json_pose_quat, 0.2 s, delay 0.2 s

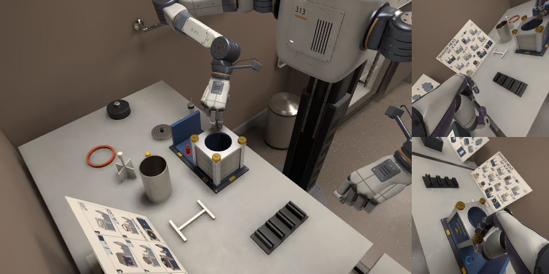R 414 -97 1035, 1 -1 -100, 87 49 0, 19, tips 12 29 124, 24 63 125, 6 62 125, -10 43 56, -22 42 51. L 432 354 1098, 0 0 -100, -88 48 0, 20, tips 17 -23 106, 17 -72 108, 6 -44 74, -10 -40 66, -22 -39 59. Base. Camera 907 404 1678, -46 -53 -71, -73 68 -3
{"right": {"position": [0.414, -0.097, 1.035], "rotation": [0.008, 0.506, 0.863, -0.002], "gripper": 0.019, "thumb": [0.012, 0.029, 0.124], "index": [0.024, 0.063, 0.125], "middle": [0.006, 0.062, 0.125], "ring": [-0.010, 0.043, 0.056], "little": [-0.022, 0.042, 0.051]}, "left": {"position": [0.432, 0.354, 1.098], "rotation": [0.001, 0.512, -0.859, -0.001], "gripper": 0.020, "thumb": [0.017, -0.023, 0.106], "index": [0.017, -0.072, 0.108], "middle": [0.006, -0.044, 0.074], "ring": [-0.010, -0.040, 0.066], "little": [-0.022, -0.039, 0.059]}, "base": [0.000, 0.000, 0.000]}

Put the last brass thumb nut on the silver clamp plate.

{"right": {"rotation": [0.001, 0.693, 0.721, 0.000], "gripper": 0.004, "thumb": [0.016, 0.041, 0.121], "index": [0.023, 0.059, 0.124], "middle": [0.006, 0.055, 0.122]}, "left": {"position": [0.433, 0.354, 1.098], "middle": [0.006, -0.043, 0.073], "little": [-0.021, -0.039, 0.059]}}
